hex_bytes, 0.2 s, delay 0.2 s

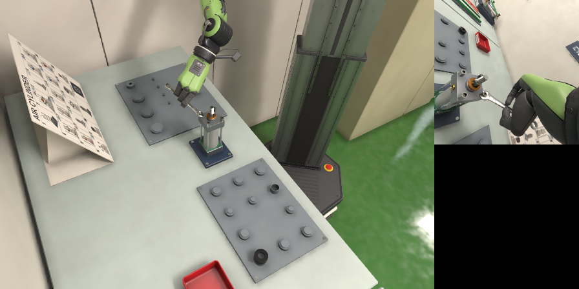R -74 703 740, -39 92 -1, -27 -13 -95, 0, tips 18 35 107, 19 56 108, 7 45 65, -10 42 58. Base. Camera 881, 2 77 64, 100 -3 0

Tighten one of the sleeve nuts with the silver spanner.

8097EB80C81C83784CFFF800800800800800800800800800800800800800800800
